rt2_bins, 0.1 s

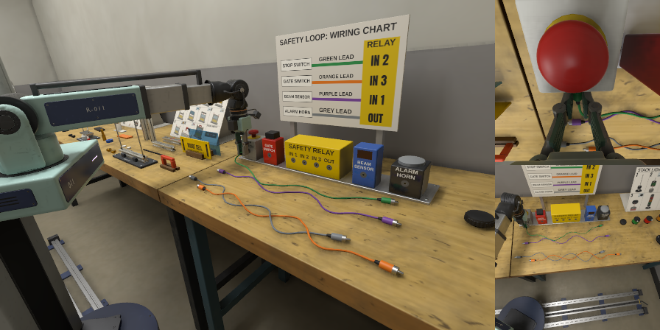R 650 175 54, 0 0 -100, 56 -83 0, 13. Base. Camera 487 -793 381, 17 92 -37, 97 -22 -10

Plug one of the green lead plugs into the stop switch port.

0 131 130 128 128 128 128 255 128 128 128
